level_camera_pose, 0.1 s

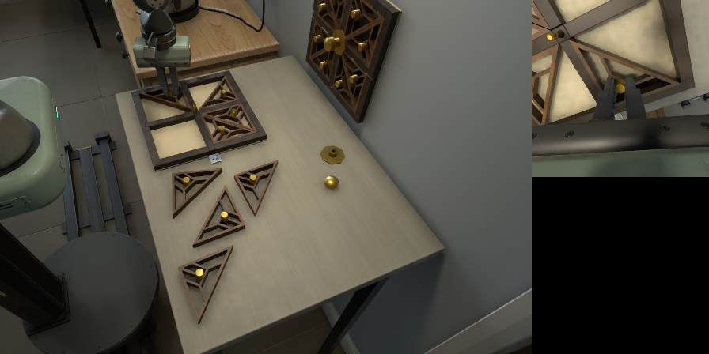R -202 546 681, -1 100 -1, -100 -1 -9, 11. Camera 1403, 3 79 62, 100 -4 0
R450636420499600499400499491011

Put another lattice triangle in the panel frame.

R449638420500600500400500491000
